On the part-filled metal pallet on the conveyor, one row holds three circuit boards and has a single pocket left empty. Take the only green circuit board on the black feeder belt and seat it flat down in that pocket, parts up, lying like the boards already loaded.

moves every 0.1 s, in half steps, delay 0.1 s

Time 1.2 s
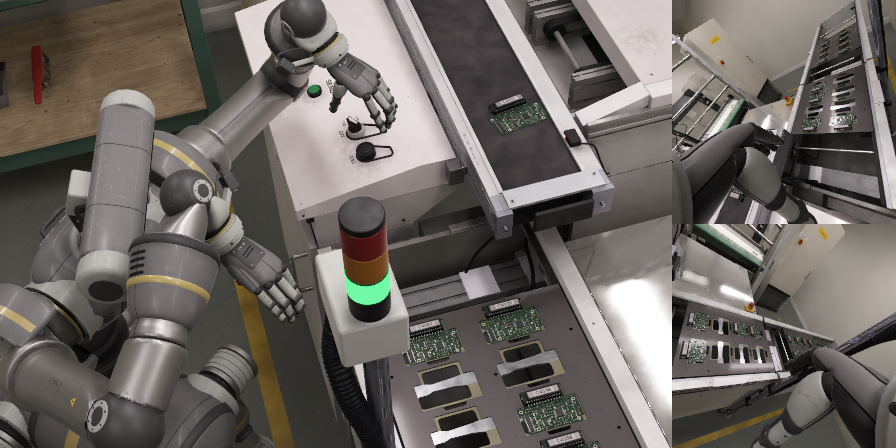C551 R452804466500600500587500450081t513490603i518589604m503589605r489590602l476588586e413783404 L485809559500600499414501551081t513510603i518411604m503411605r489410602l476412586e448833610

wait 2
Li501500500r500509501l500502501
L500500500m501500500r500536496l502520506
Li502500500m502500500r502554473l505545497
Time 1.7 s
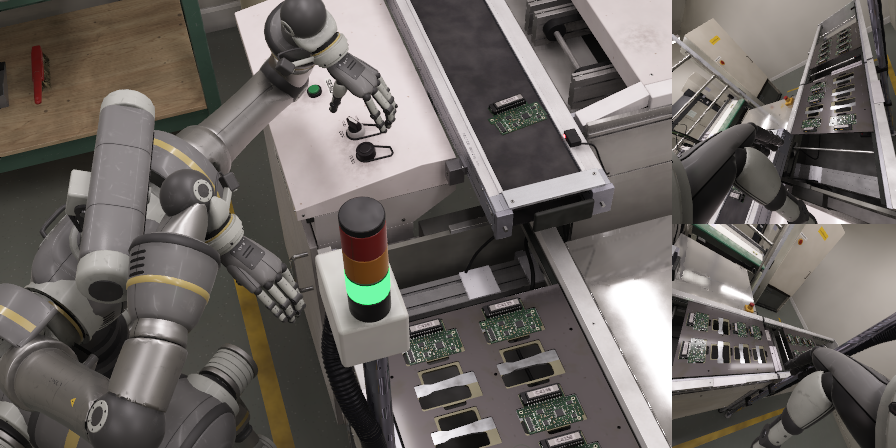C551 R453804466500600500587500450081t513490603i518589604m503589605r489590602l476588586e413783404 L485809559500600499414501551081t513510603i518411604m503411605r489416603l477414587e448833610

Lr502544457l506551473
Lr502520462l504532460
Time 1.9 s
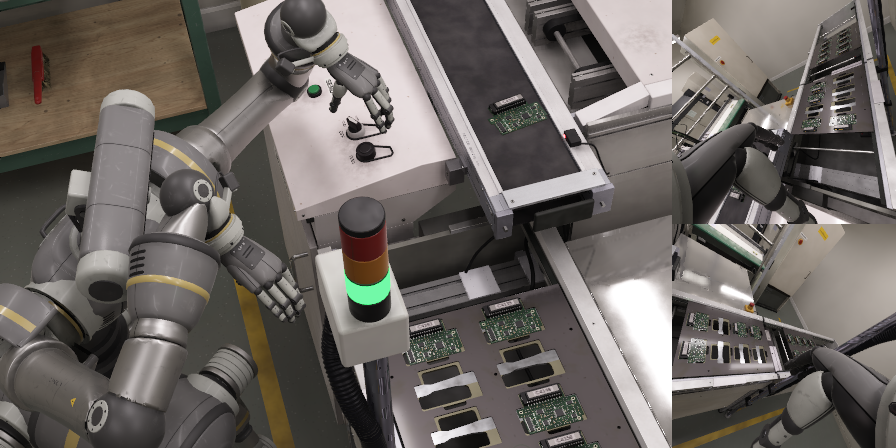C551 R453804466500600500587500450081t513490603i518589604m503589605r489590602l476588586e413783404 L485809559500600499414501551081t513510603i519411604m505411605r490458587l480447589e448833610

Ll501510469
Ll500500488
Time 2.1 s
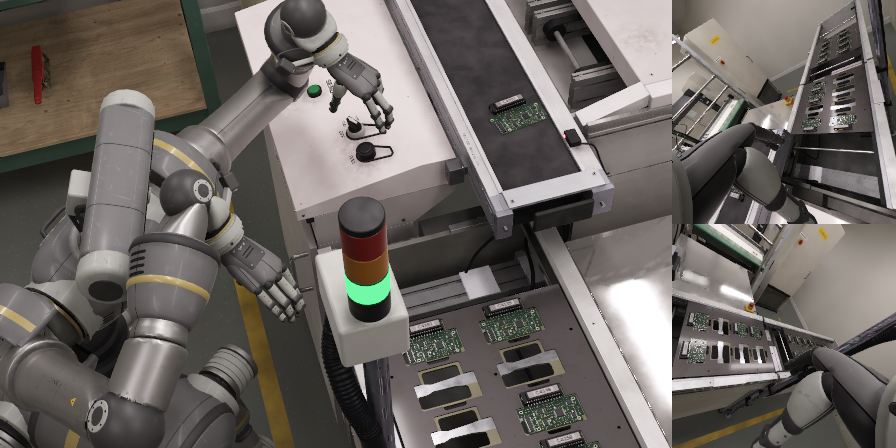C551 R453804466500600500587500450081t513490603i518589604m503589605r489590602l476588586e413783404 L485809559500600499414501551081t513510603i520411604m505411605r491467561l482468558e448833610

Lt500499500m500501500r500500498l500500496
L512504507500496500500r500499497
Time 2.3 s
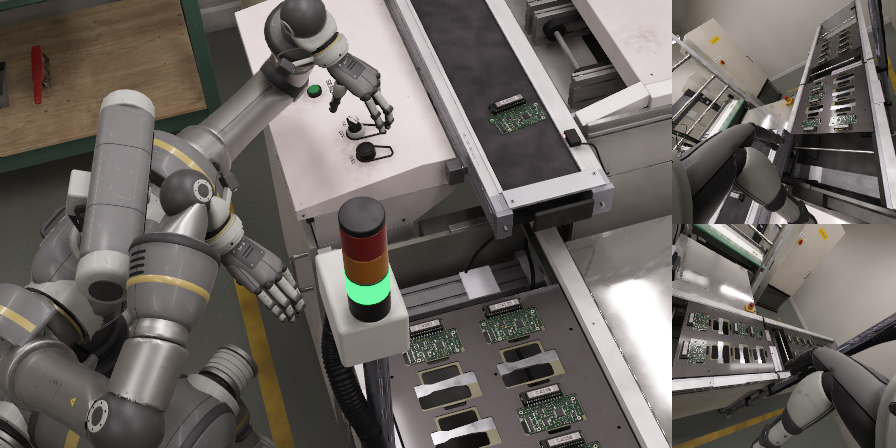C551 R453804466500600500587500450081t513490603i518589604m503589605r489590602l476588586e413783404 L485809559500600499414501551081t513511603i520411604m505411605r491467559l482468552e448833610

L532510517500488500500t500498501i500502501m500502500r500500498
L554518531500478500500t500499500i500501500m500501500
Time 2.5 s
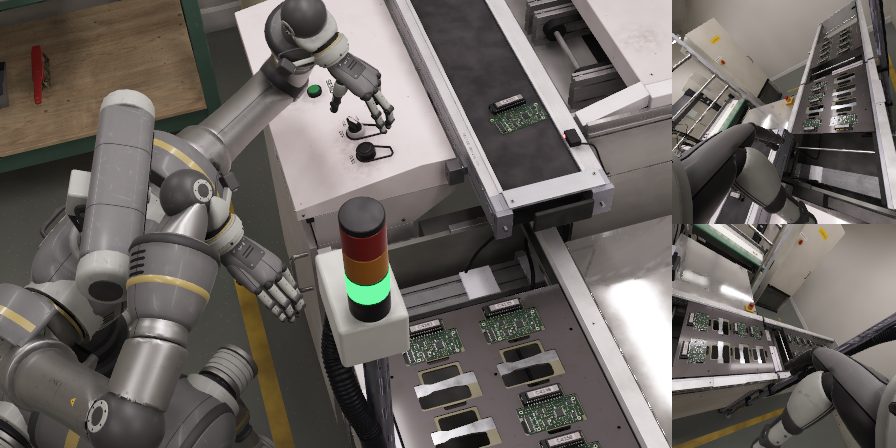C551 R452804466500600500587500450081t513490603i518589604m503589605r489590602l476588586e413783404 L487810560500600499413501549081t513509603i520411604m505411605r491467557l482468551e448834610

L574520544500472500500t500498501i500502501m500502500r500500499
L583522553500468500500t500499500i500501500m500501500
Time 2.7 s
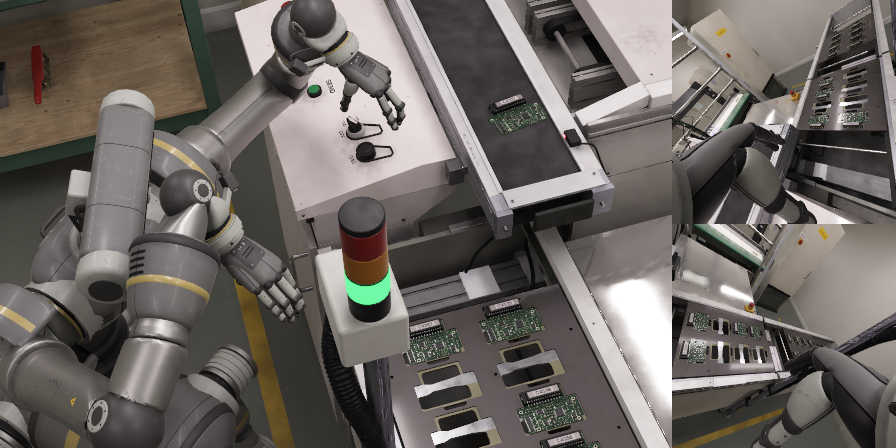C551 R453804466500600500587500450081t513490603i518589604m503589605r489590602l476588586e413783404 L493812564500600499409501540081t513508604i520413605m505412605r492467556l482468550e448834610

L586524555500468500500m500501500
L586524555501468498500
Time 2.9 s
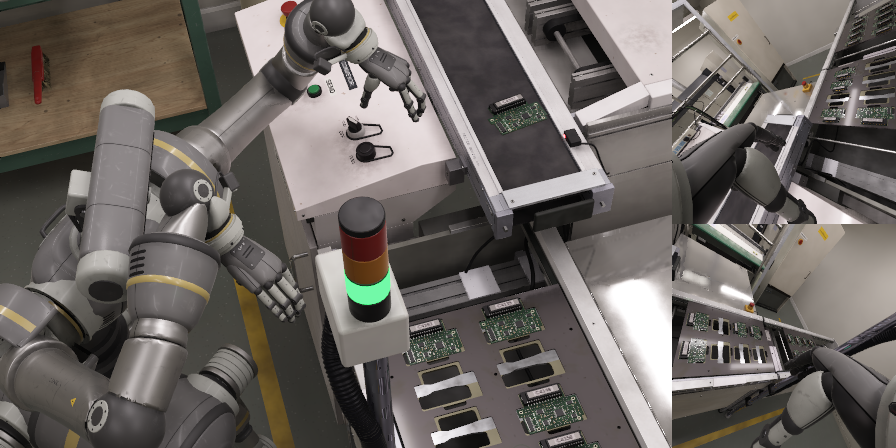C551 R453804466500600500587500450081t513490603i518589604m503589605r489590602l476588586e413783404 L503814570500600499404500529081t513508604i520414605m505413605r492467556l482468550e448835610

L587522553501468498500t500499500i500501500m500502500
L588522551501468498500m500501500
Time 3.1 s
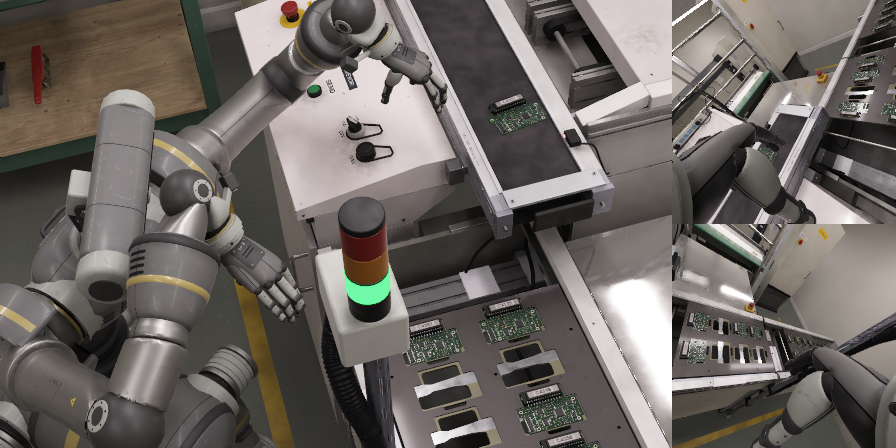C551 R453804466500600500587500450081t513490603i518589604m503589605r489590602l476588586e413783404 L512817576500600499402500517081t513508604i520413605m505413605r492467556l482468550e448833610

L590522552501468498500t500499501m500502500
L590524552501468498500m500501500
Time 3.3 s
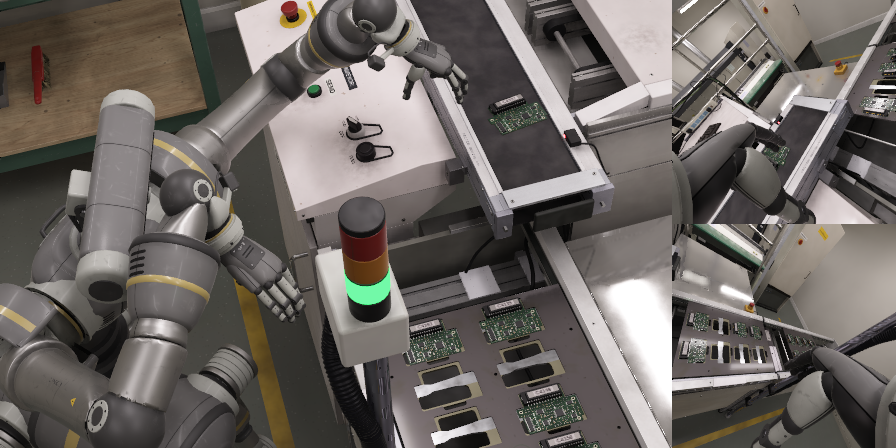C551 R453804466500600500587500450081t513490603i518589604m503589605r489590602l476588586e413783404 L522820582500600499400500506080t513507604i520415605m505414605r492467556l482468550e449830610

L590528552501468498500
L588534551501466498500
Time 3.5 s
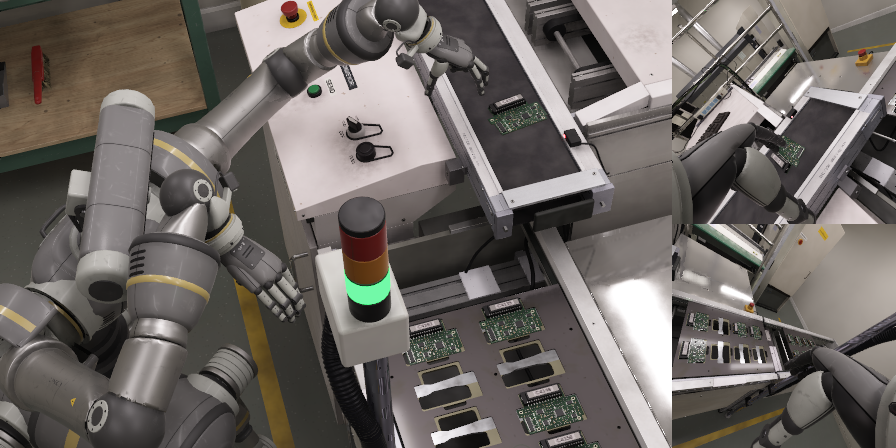C551 R453804466500600500587500450081t513490603i518589604m503589605r489590602l476588586e413783404 L532822588500600499400500494079t513507604i520415605m505415605r492467556l482468550e451826609

L585540549501466498500
L575546542501470498500
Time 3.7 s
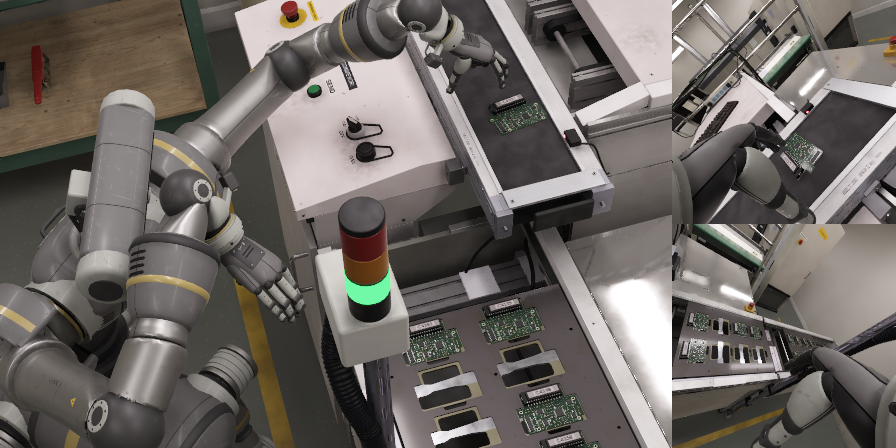C551 R453804466500600500587500450081t513490603i518589604m503589605r489590602l476588586e413783404 L541826593500600499402500481079t513506605i520415605m505415605r492467556l482468550e453821608

L559550534501474498500
L539546521499480497500
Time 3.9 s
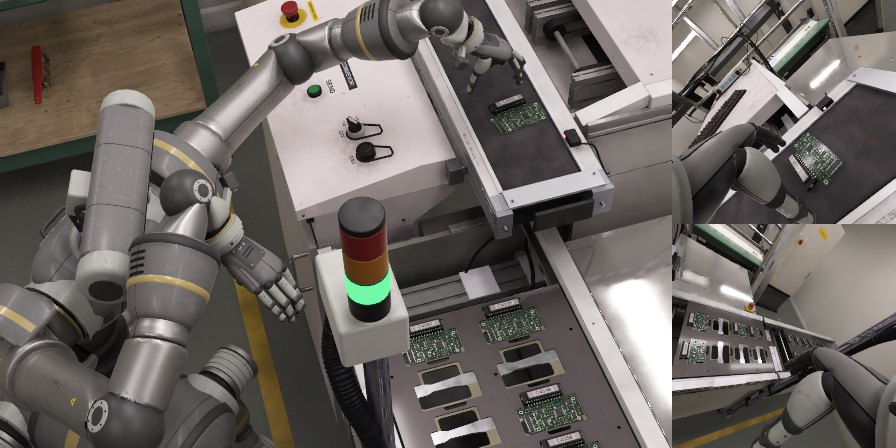C551 R453804466500600500587500450081t513490603i518589604m503589605r489590602l476588586e413783404 L549832598500600500404500470079t513506605i520415605m505415605r492467556l482468550e455817607

L520536509499486497500
L509522505
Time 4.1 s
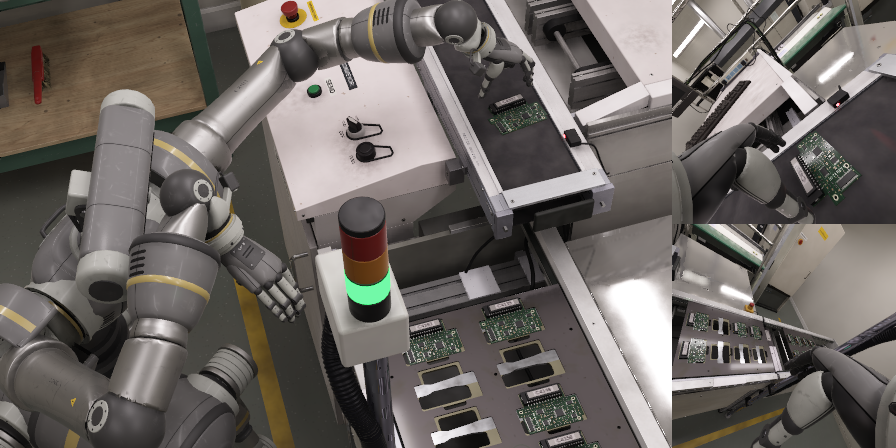C551 R453804466500600500587500450081t513490603i518589604m503589605r489590602l476588586e413783404 L552837600500600500407500464079t513506605i520415605m505415605r492467556l482468550e456816606

L502508501500498500500
L500502500
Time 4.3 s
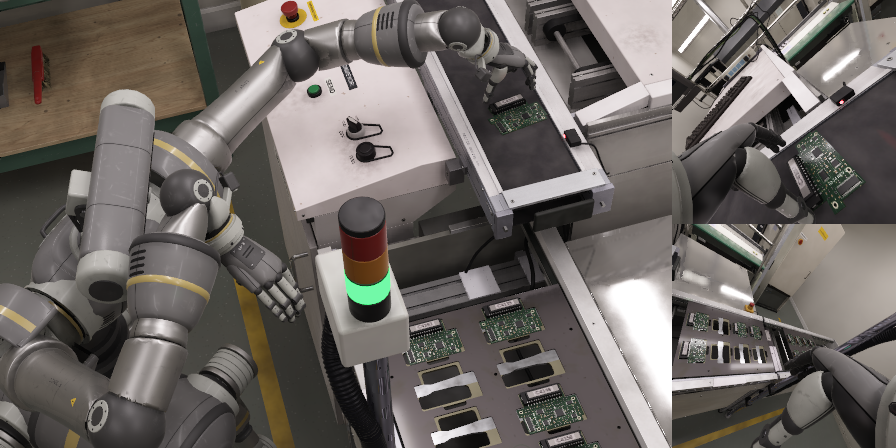C551 R453804466500600500587500450081t513490603i518589604m503589605r489590602l476588586e413783404 L553838600501600500407501462079t513506605i520415605m505415605r492467556l482468550e456816606

hold
hold
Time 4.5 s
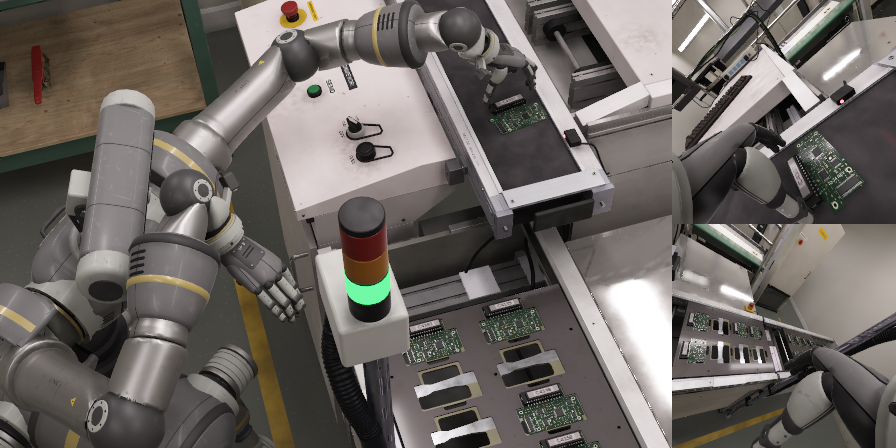C551 R453804466500600500587500450081t513490603i518589604m503589605r489590602l476588586e413783404 L553838600501600500407501462079t513506605i520415605m505415605r492467556l482468550e456816606

L500506500
L500518500
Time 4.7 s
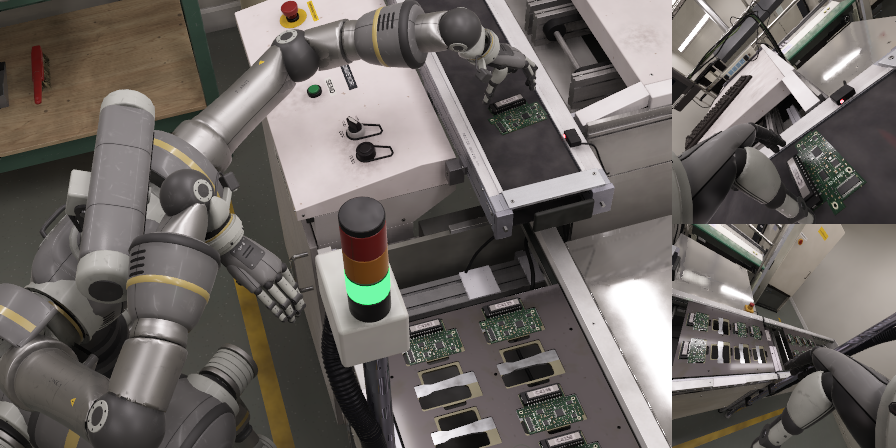C551 R453804466500600500587500450081t513490603i518589604m503589605r489590602l476588586e413783404 L553839600501600500407501462079t513506605i520415605m505415605r492467556l482468550e456816606

L499526502
L499524502
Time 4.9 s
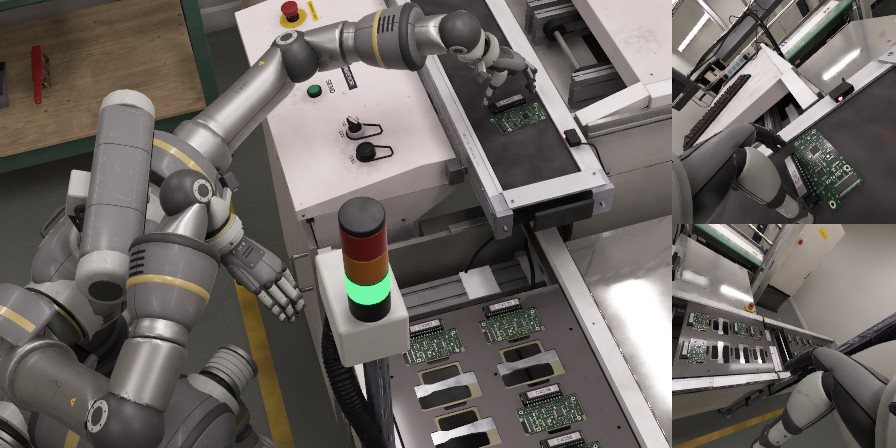C551 R453804466500600500587500450081t513490603i518589604m503589605r489590602l476588586e413783404 L553842600501600500407501462079t513506605i520415605m505415605r492467556l482468550e455817606

L500520500
L502514501
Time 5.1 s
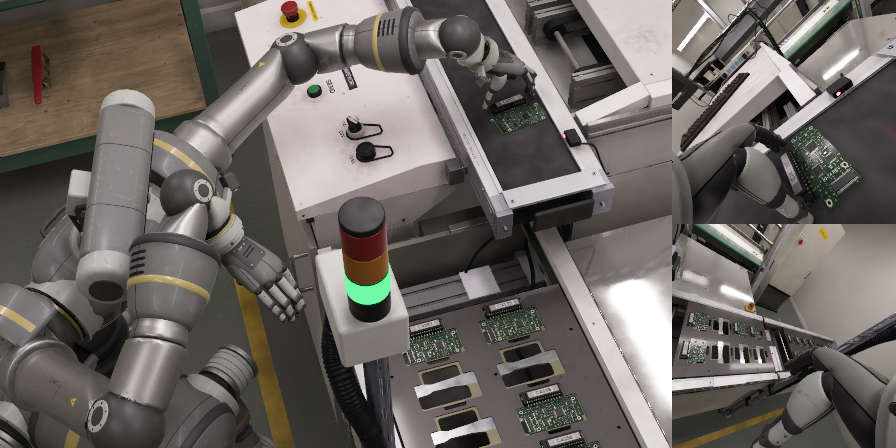C551 R453804466500600500587500450081t513490603i518589604m503589605r489590602l476588586e413783404 L553844600501600500407501462079t513506605i520415605m505415605r492467556l482468550e455818607

L502508501
hold
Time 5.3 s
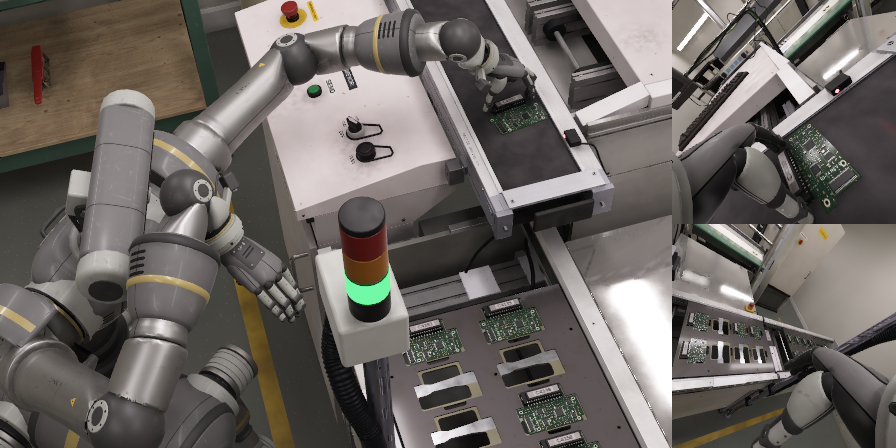C551 R453804466500600500587500450081t513490603i518589604m503589605r489590602l476588586e413783404 L553845600501600500407501462079t513506605i520415605m505415605r492467556l482468550e455818607

hold
Lt500498500i500503500m500502500
Lt500495500i500506500m500505500
Lm500505500
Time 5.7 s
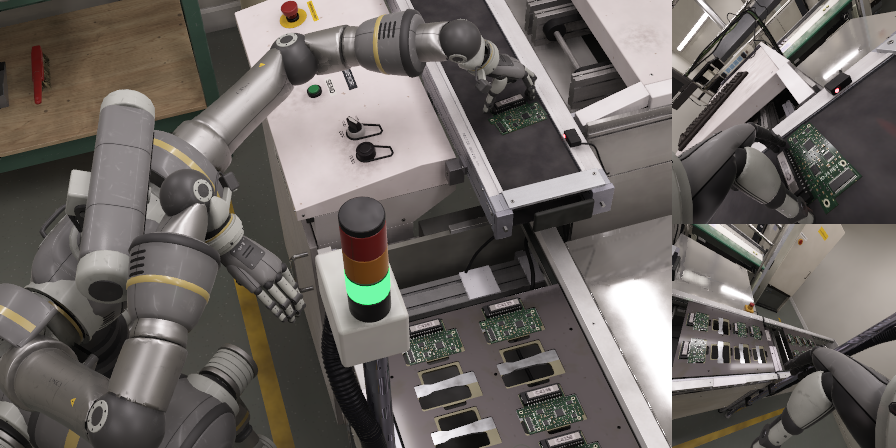C551 R453804466500600500587500450081t513490603i518589604m503589605r489590602l476588586e413783404 L553845600501600500407501462078t513506605i520416605m505415605r492467556l482468550e455818607

Lt500496500i500505500m500505500
Lt500496500i500505500m500505500
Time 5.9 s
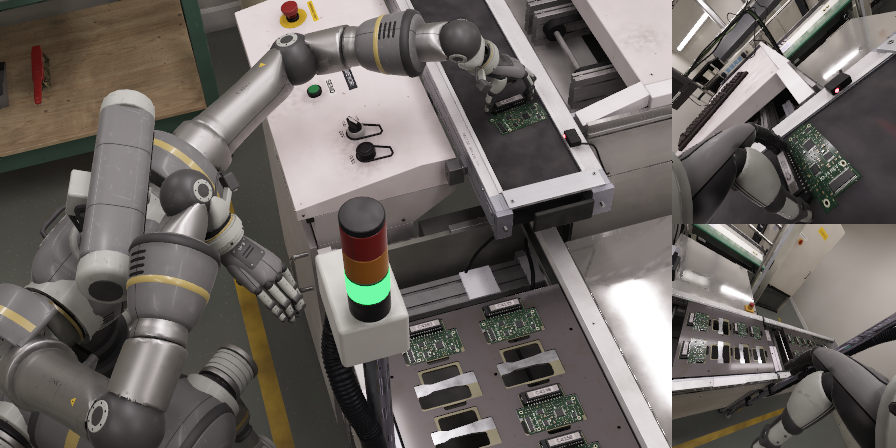C551 R453804466500600500587500450081t513490603i518589604m503589605r489590602l476588586e413783404 L553845600501600500407501462069t513502605i520421605m505420605r492467556l482468550e455818607

Lt500496500i500506500m500505500
Lt500496500i500501500m500505500
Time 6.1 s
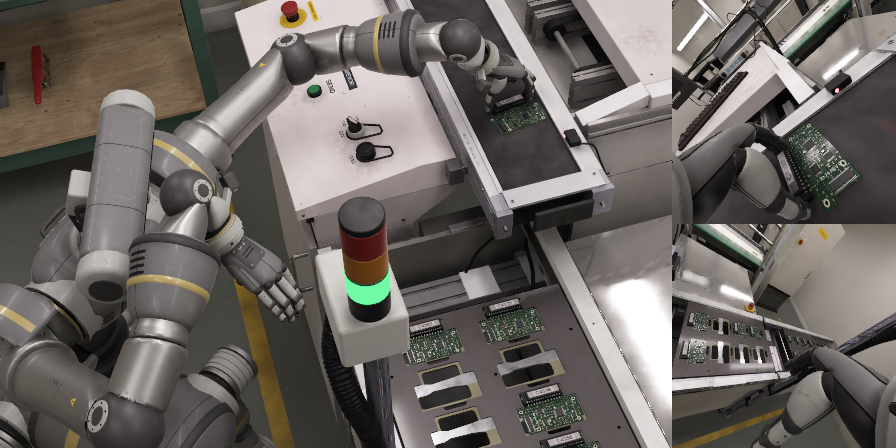C551 R453804466500600500587500450081t513490603i518589604m503589605r489590602l476588586e413783404 L553845600501600500407501462064t513500605i520423605m505423605r492467556l482468550e455818607

Lt499500500i500501500m500501500
Lt500491501i500505501m500503500r500499499l500500499
Lt501482500i500509500m500507499r500500497l501500498
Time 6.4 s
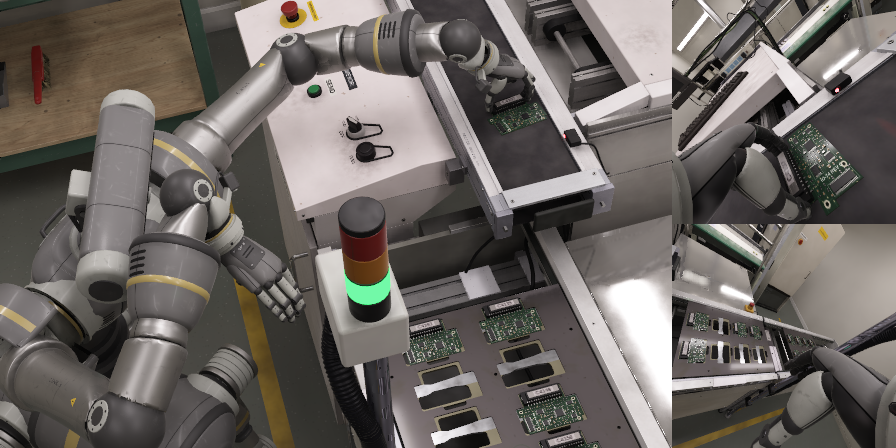C551 R453804466500600500587500450081t513490603i518589604m503589605r489590602l476588586e413783404 L553845600501600500407501462064t513500604i520424605m505424605r492467556l482468550e455818607

Lt501476499i499512500m500510499
L500496500m500510499l501499498
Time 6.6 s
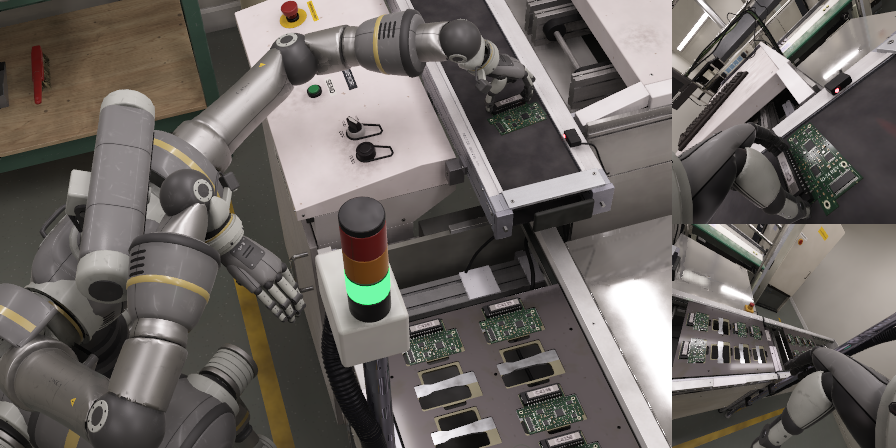C551 R453804466500600500587500450081t513490603i518589604m503589605r489590602l476588586e413783404 L553845600501600500407501462062t513499605i520425605m505424605r492466554l482468549e455818607

L498488499i499512500m500511499r500500498l501500498
L497476501r500500498
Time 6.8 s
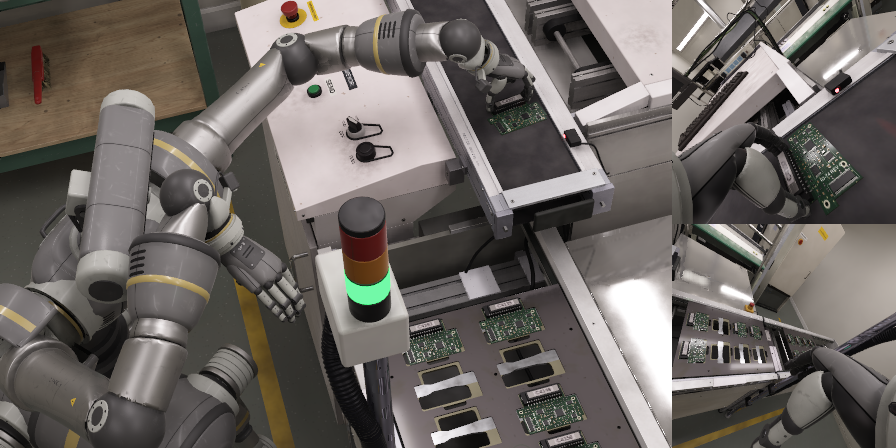C551 R453804466500600500587500450081t513490603i518589604m503589605r489590602l476588586e413783404 L553844600501600500407500462061t512498605i520425605m505424605r492467553l483467548e455818607

L497468501t502478499r500500498l500500498
L500466500
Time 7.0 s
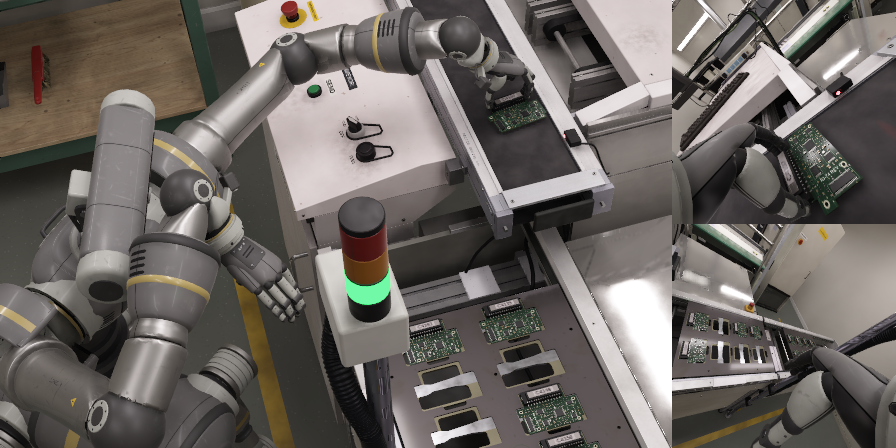C551 R453804466500600500587500450081t513490603i518589604m503589605r489590602l476588586e413783404 L553841600501600500407501462061t512498605i520425605m505424605r492467552l483467547e455817606

L501468498r500500498l500500498
L501474498
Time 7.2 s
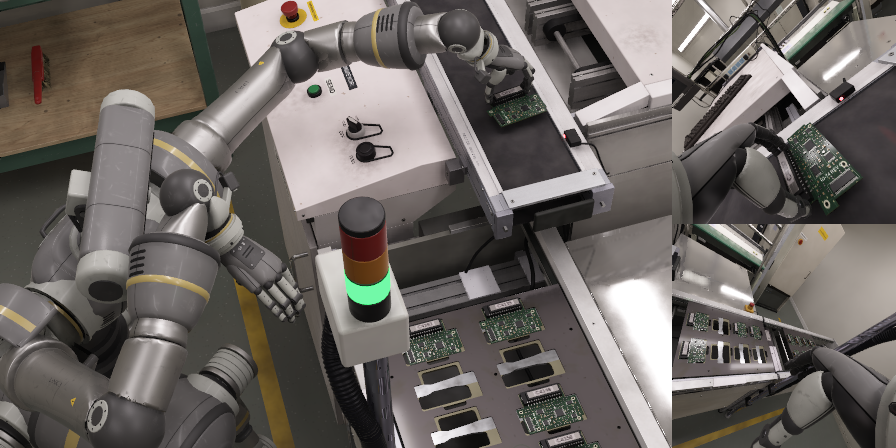C551 R452804466500600500587500450081t513490603i518589604m503589605r489590602l476588586e413783404 L553839600501600500407501462061t513498605i520425605m505424605r492467551l482467546e455816606

L500484500r500499498l500499498
hold
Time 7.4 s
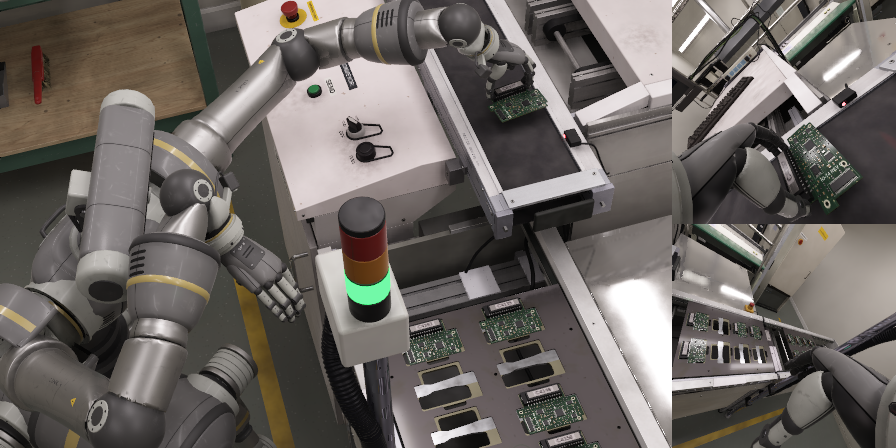C551 R453804466500600500587500450081t513490603i518589604m503589605r489590602l476588586e413783404 L553835600501600500407501462061t513498605i520425605m505424605r492467550l482467545e456815606

L500498500
hold
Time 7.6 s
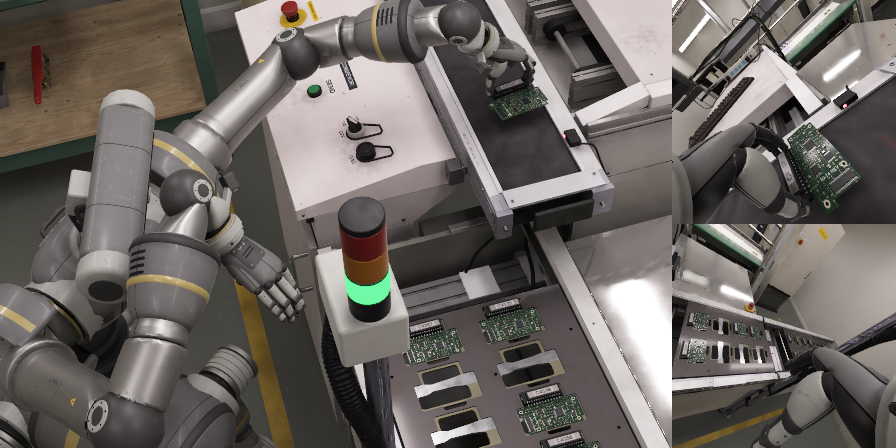C551 R453804466500600500587500450081t513490603i518589604m503589605r489590602l476588586e413783404 L553835600501600500407501462061t513498605i520425605m505424605r492466549l482466544e456814606

Lr500499499l500499499
L500500496
L500498479
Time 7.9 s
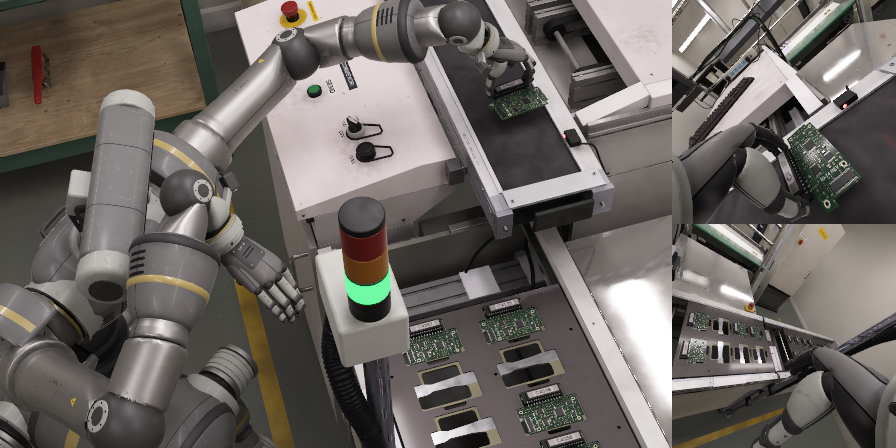C551 R453804466500600500587500450081t513490603i518589604m503589605r489590602l476588586e413783404 L553835600501600500407501462061t513498605i520425605m505424605r492465548l482465543e456814606

L501496460
L501492437500502500500r499499499
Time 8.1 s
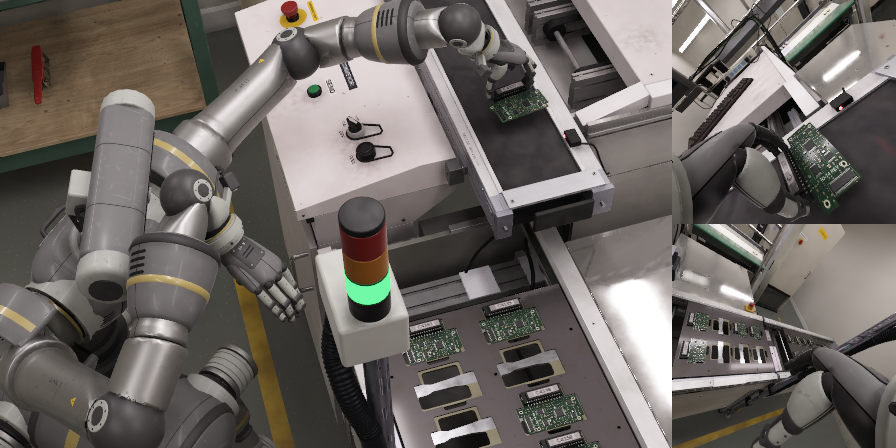C551 R453804466500600500587500450081t513490603i518589604m503589605r489590602l476588586e413783404 L553835596501600500407501462061t513498605i520425605m505424605r492465548l482465543e457813605

L500488419
L498488406500504500500e518474483
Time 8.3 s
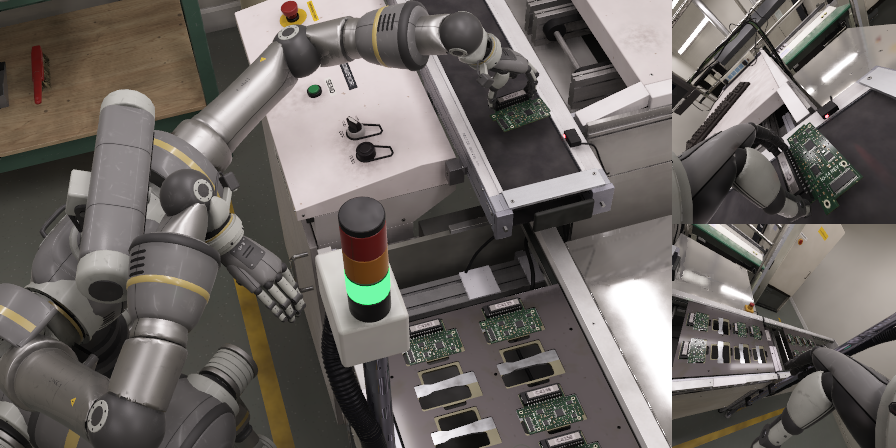C551 R453804466500600500587500450081t513490603i518589604m503589605r489590602l476588586e413783404 L553833587501600500407501463061t513498605i520425605m505424605r491464547l482465543e458810604

L497490399
L498494393500502500500
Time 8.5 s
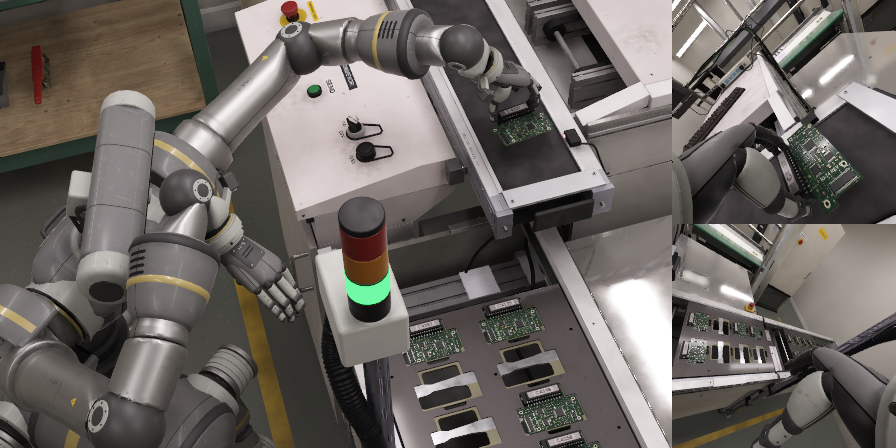C551 R453804466500600500587500450081t513490603i518589604m503589605r489590602l476588586e413784403 L553832576501600500407501464061t513498605i520425605m505424605r491464547l482465543e460807601

L495496389498502499500
L492498392498504499500e529464463
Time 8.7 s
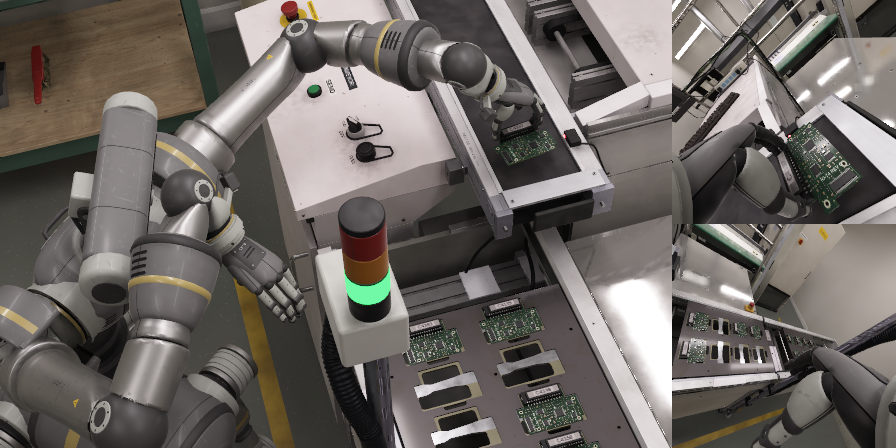C551 R452804466500600500587500450081t513490603i518589604m503589605r489590602l476588586e413784404 L552832564501600500406501465061t513498605i520425605m505424605r491464547l482465543e463802598

L494500392
L495504389500502500500
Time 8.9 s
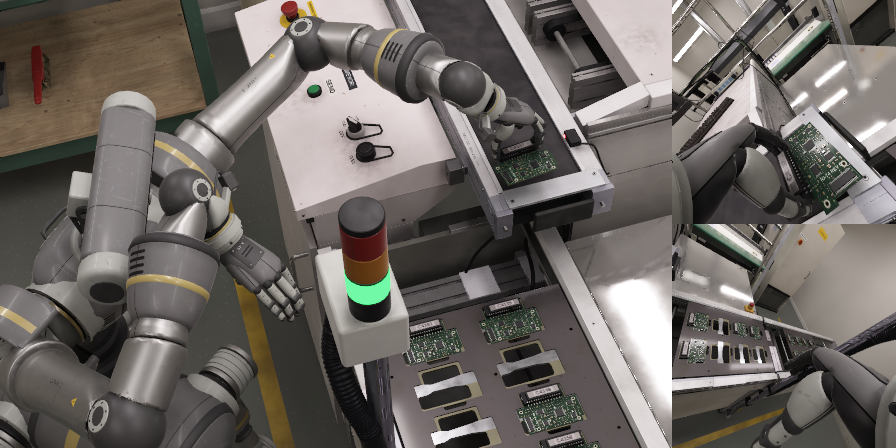C551 R452804466500600500587500450081t513490603i518589604m503589605r489590602l476588586e413783404 L552832552501600500406501466061t513498605i520425605m505424605r491464547l482465543e466798593

L496504384500504500500
L496510387
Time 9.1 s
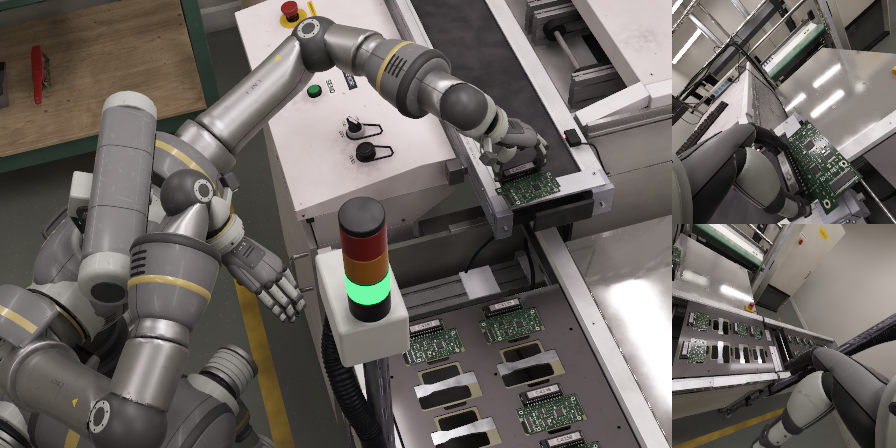C551 R453804466500600500587500450081t513490603i518589604m503589605r489590602l476588586e413784404 L551832540501600500406501467061t513498605i520425605m505424605r491464547l482465543e470793586

Re499500502 L499516391499504502500e536476431
L502522393
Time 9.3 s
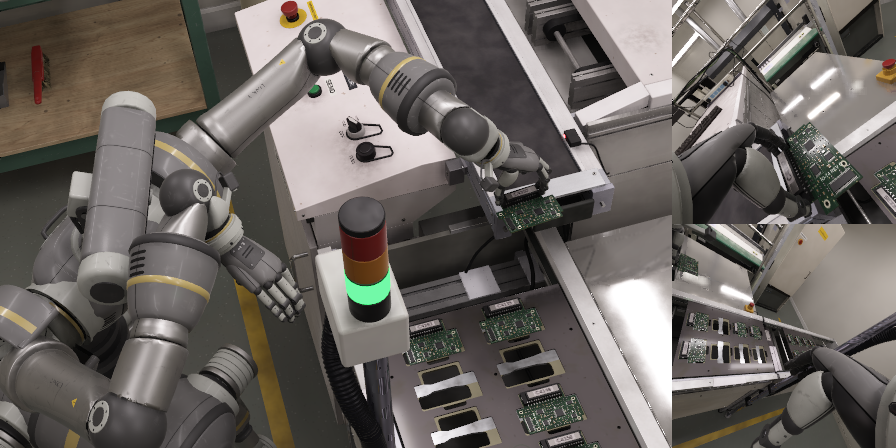C551 R453804466500600500587500450081t513490603i518589604m503589605r489590602l476588586e413784404 L551834527501600500405501469061t513498605i520425605m505424605r491464547l482465543e474790579

L502528394498502499500
L496538396499504497500
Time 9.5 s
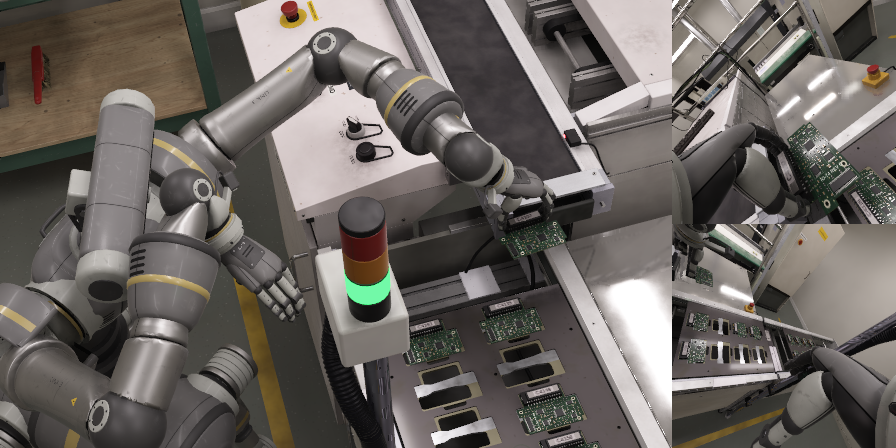C551 R452804466500600500587500450081t513490603i518589604m503589605r489590602l476588586e413784404 L551837516501600500405501469061t513498605i520425605m505424605r491464547l482465543e477788570

L495550402
L495562416500502500500
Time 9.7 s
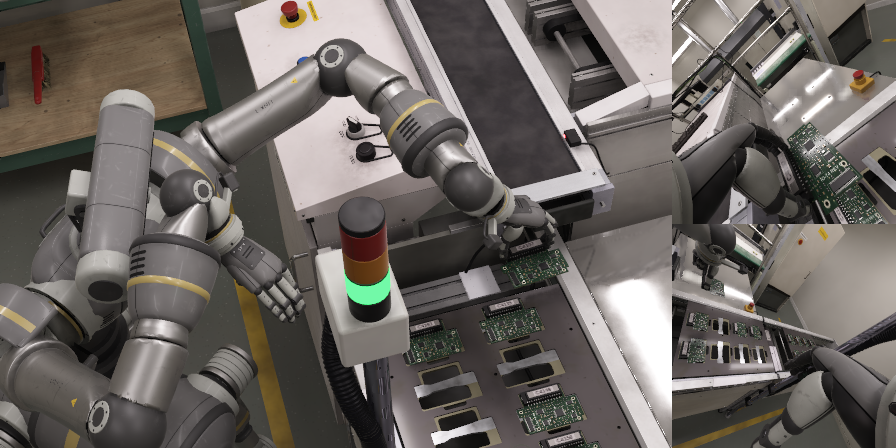C551 R453804466500600500587500450081t513490603i518589604m503589605r489590602l476588586e413784404 L551843505501600500405501470061t513498605i520425605m505424605r491464547l482465543e480788562

L496572430500504500500
L499586447
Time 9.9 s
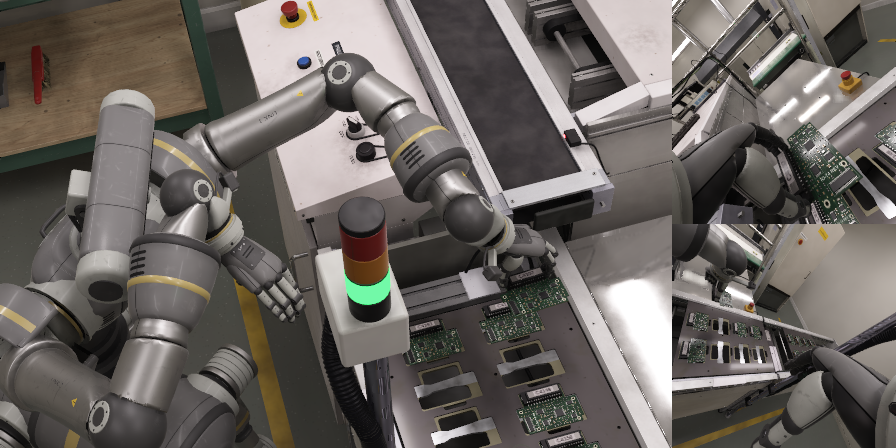C551 R452804466500600500587500450081t513490603i518589604m503589605r489590602l476588586e413784404 L550850497501600500404501472061t513498605i520425605m505424605r491464547l482465543e483790555

L499598463498502499500
L499598477498502499500
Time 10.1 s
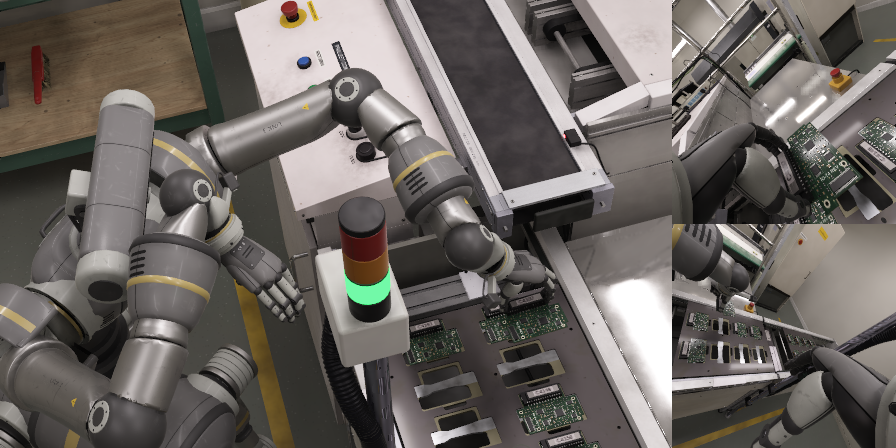C551 R453804466500600500587500450081t513490603i518589604m503589605r489590602l476588586e413784404 L550861492501600500404501472061t513498605i520425605m505425605r491464547l482465543e485794550

L500590487500504500500e517546482
L501574494
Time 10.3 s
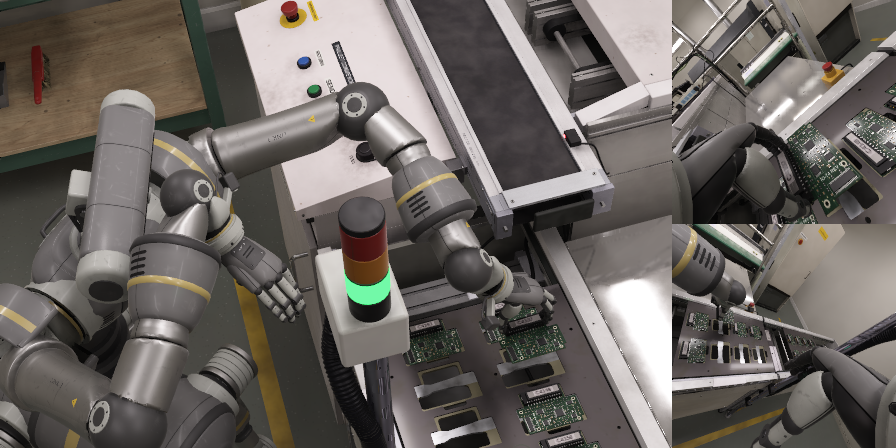C551 R452804466500600500587500450081t513490603i518589604m503589605r489590602l476588586e413784404 L550871491501600500404501474061t513498605i520425605m505425605r491464547l482465543e487799548

L503562499500502500500
L502542501498502499500
